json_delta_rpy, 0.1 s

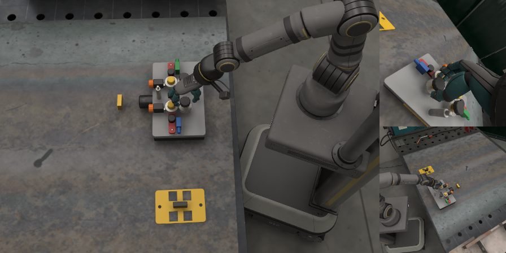R 432 202 104, -1 -1 -100, 89 45 -1, 37, tips 13 14 105, 21 64 105, 5 64 105. Base. Camera 216 764 1215, 14 -40 -91, -93 -36 1

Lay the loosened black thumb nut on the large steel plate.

{"arm": {"position": {"x": 0.5, "y": -0.2, "z": 0.4}, "rotation": {"roll": -0.3, "pitch": 0.4, "yaw": -5.7}, "grip": 0.46}}
